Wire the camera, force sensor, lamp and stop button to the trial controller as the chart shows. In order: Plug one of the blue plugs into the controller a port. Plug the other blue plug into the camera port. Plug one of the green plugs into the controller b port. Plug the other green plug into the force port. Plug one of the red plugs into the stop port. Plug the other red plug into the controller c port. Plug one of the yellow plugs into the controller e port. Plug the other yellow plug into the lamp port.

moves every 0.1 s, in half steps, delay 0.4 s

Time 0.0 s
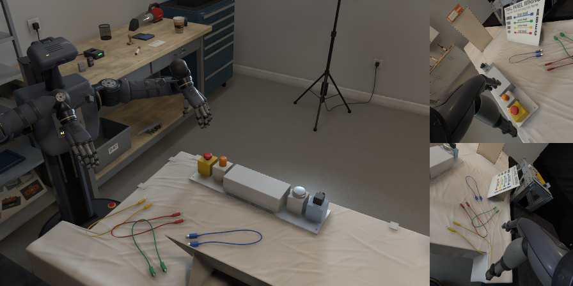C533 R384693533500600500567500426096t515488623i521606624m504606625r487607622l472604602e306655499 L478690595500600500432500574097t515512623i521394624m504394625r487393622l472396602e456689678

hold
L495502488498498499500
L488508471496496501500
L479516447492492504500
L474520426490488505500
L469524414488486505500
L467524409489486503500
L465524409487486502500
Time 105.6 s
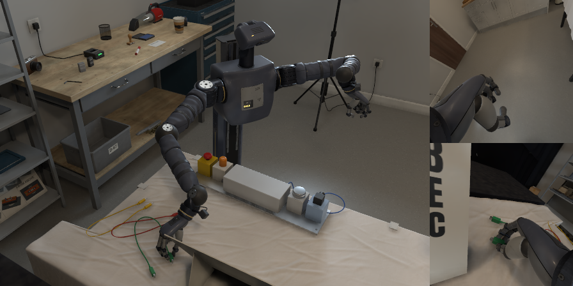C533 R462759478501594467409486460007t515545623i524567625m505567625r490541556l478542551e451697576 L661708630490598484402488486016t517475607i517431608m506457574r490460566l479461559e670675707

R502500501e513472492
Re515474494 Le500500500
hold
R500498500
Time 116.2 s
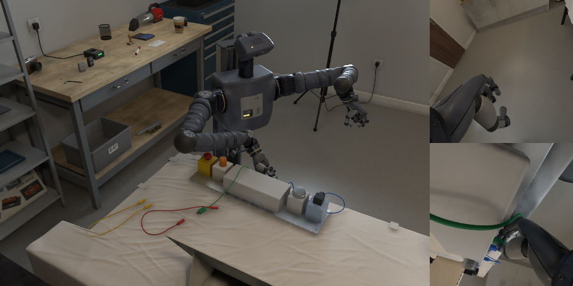C533 R562749569562505421504599510007t514546623i523567625m506568625r490543556l478542551e470700568 L661721630490598484402487486016t517475607i517431608m506457574r490460566l479461559e670687707

R492500487
R488500479497502501500
R483500474
R483500469496502501500e477492505
R485498474t508530483m500482493
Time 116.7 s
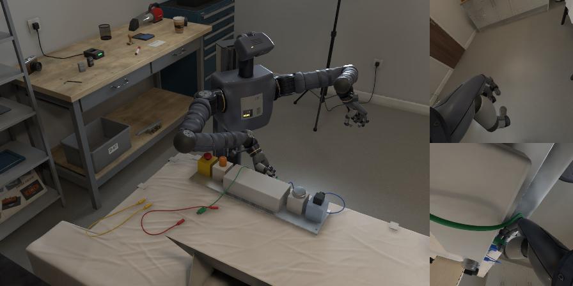C533 R562749569562505422504599510007t514546623i523567625m506568625r490543556l478542551e470700568 L661721630490598484402487486016t517475607i517431608m506457574r490460566l479461559e670687707

Rt509530483m500482493
hold
hold
R494498487492504504500
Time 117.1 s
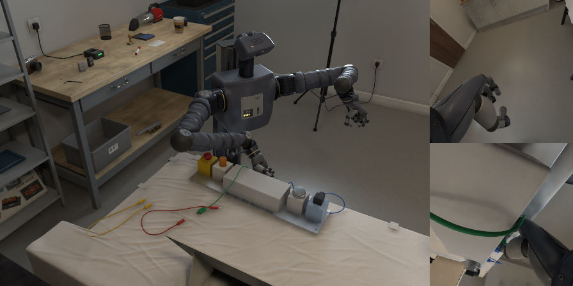C533 R561749567563505422504599510006t510547622i523567625m506569625r490543556l478542551e466699569 L661721631490598484402487486016t517475607i517431608m506457574r490460566l479461559e670687707

R498498493490504505500
R502500501490504505500
R505500504491504503500
R505500504495502503500
R501500503497500501500
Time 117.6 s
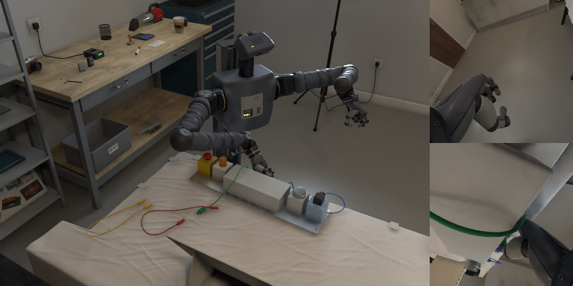C533 R561749567563505422504599509006t510547622i522567625m506569625r490543556l478542551e467699569 L661721631490598484402487486016t517475607i517431608m506457574r490460566l479461559e670687707

R502500501 L499500502
hold
Rt504524488i498486496m499487495
Rt501508497i499495499m500496499
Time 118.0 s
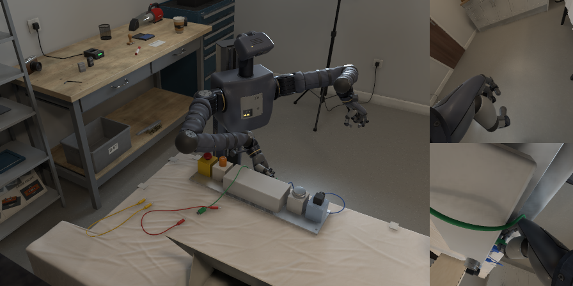C533 R561749568561503421500600504007t512547623i524567626m507568625r490543556l478542551e472699568 L661721630490598484402488486016t517475607i517431608m506457574r490460566l479461559e671687707

Rt500499500i500501500m500501500
Rt500498500i500502500m500502500
Rt500497500i500503500m500503500 L501500498
Rt500496500i500504500m500504500
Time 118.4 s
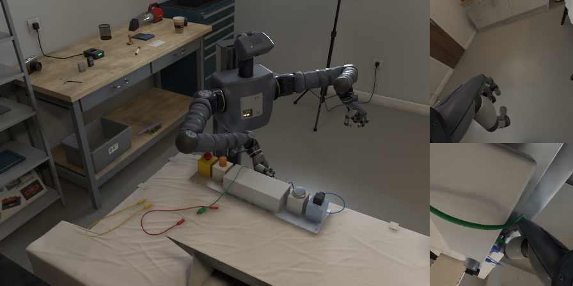C533 R561749568561503421500600504007t513546623i524567626m507568625r490543556l478542551e472699568 L661721630490598484402488486016t517475607i517431608m506457574r490460566l479461559e670687707

Rt501485501i500506500m500506500r500498504l500499504
R499502502t502485501i500506499m499506499r500499503l500499503 L500500500
Ri499506499m499506500r500498507l501498506
Rt501494500m499506500r500499504l500500503
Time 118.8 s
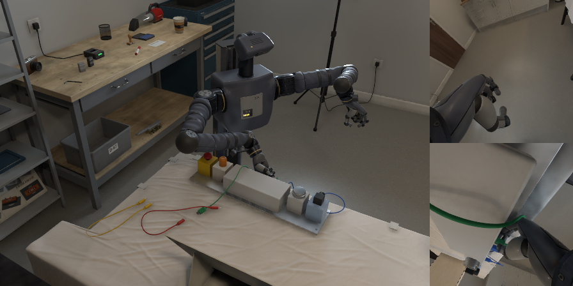C533 R562749568561503421500600503011t513544623i524569626m507570626r490543556l478542551e472699568 L661721630490598484402488486016t517475607i517431608m506457574r490460566l479461559e670687707

Ri499505499l500500503
R493506515i500505500r500500502l500500502
R487506527r500500502e508508501
R483506534r500500502e509504499
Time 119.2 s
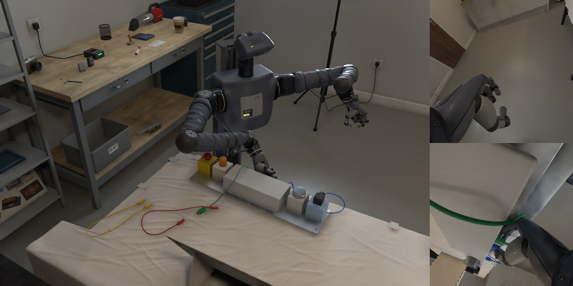C533 R562748568561502421500600503029t514529624i524573625m506574625r490541559l478540554e472699568 L661721630490598484402488486016t517475607i517431608m506457574r490460566l479461559e670687707

R481506532r500500502l500500501e506510500
R487504519i500501500r500500502e503506499
Ri500495500m501504500e504504501
Ri500492500l501499501
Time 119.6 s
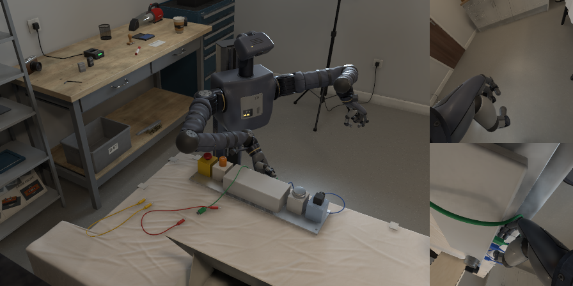C533 R561748570561502421500600503033t514527624i523574625m506576625r490541564l478540558e473699567 L661721630490598484402488486016t517475607i517431608m506457574r490460566l479461559e670687707

Rt501499500i500491500
Ri500494500
hold
hold
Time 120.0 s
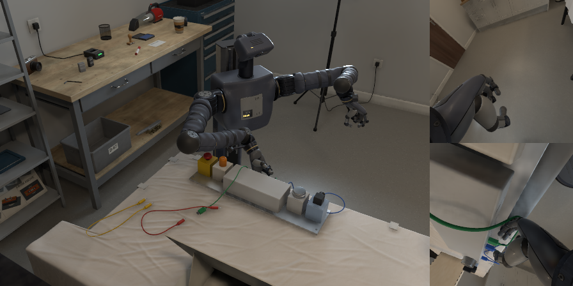C533 R559748574561502421500600503034t514527624i524577625m506575625r490540566l478540559e473700567 L661721630490598484402487486016t517475607i517431608m506457574r490460566l479461559e670687707

hold
hold
hold
Rm500503501
